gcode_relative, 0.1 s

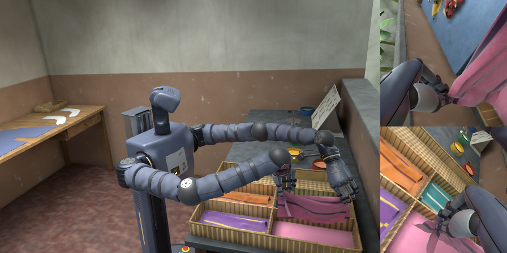R 585 65 978, 7 5 -100, -35 94 2, 0, tips 14 39 126, 21 51 126, 3 50 127, -13 47 122, -28 49 109. L 790 137 977, 43 14 -89, -33 94 -1, 0, tips 13 -39 125, 21 -50 125, 4 -50 126, -13 -47 122, -27 -49 109. Base. Camera 993 -880 1630, -62 70 -34, 77 64 -8

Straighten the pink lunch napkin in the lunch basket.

T1 G91 G1 X-1.1 Y-0.4 Z0.3
T2 G91 G1 X0.7 Y0.1 Z0.3
